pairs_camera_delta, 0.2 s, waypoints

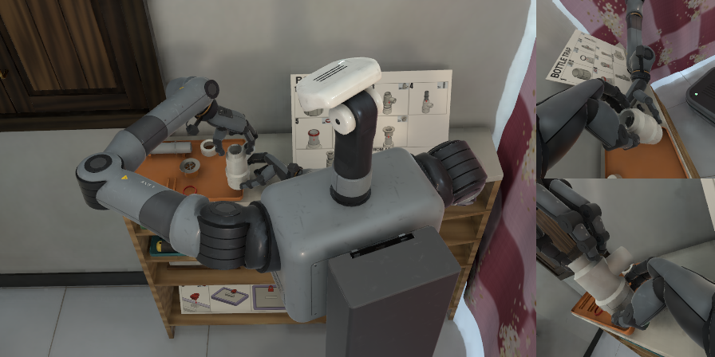R -67 -9 1689, -92 34 18, -15 -74 65, 51, tips 16 12 124, 27 80 125, 6 79 125, -14 42 57. L -86 -76 1611, 2 67 74, -98 15 -11, 51, tips 17 -13 124, 27 -80 125, 6 -81 125, -13 -40 67. Base. Camera 1325, -6 -65 -75

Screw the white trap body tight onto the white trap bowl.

R: position x=+0 y=+0 z=+0 grip=-14 thumb thumb_x=+4 thumb_y=+38 thumb_z=-10 index index_x=-2 index_y=-19 index_z=-3 middle middle_x=+0 middle_y=-17 middle_z=-5 ring ring_x=+0 ring_y=-1 ring_z=+0 | L: position x=+1 y=+1 z=+0 rotation rx=-0.5 ry=-15.7 rz=-17.8 grip=+1 thumb thumb_x=+0 thumb_y=+0 thumb_z=+0 index index_x=+0 index_y=+0 index_z=+0 middle middle_x=+0 middle_y=+0 middle_z=+0 ring ring_x=+0 ring_y=+0 ring_z=+0 | base forward=+0 left=+0 turn_left=+0.0
